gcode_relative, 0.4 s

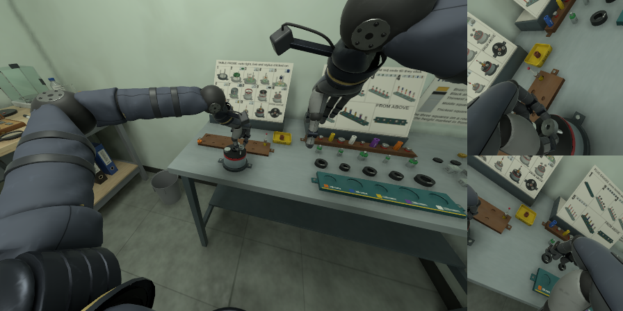R 495 7 270, 0 0 -100, 100 5 0, 96, tips 15 -12 123, 21 106 124, 4 106 125, -13 107 122, -28 104 102. L 580 213 109, 0 0 -100, -93 36 0, 10, tips 15 -30 124, 16 -64 125, 7 -45 63, -10 -42 56, -22 -42 51. Camera 129 36 448, 71 33 -62, 42 -91 0

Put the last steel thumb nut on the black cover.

T2 G91 G1 X-1.5 Y-0.4 Z-5.2 A0.8 B0.1 C0.0 S0.0
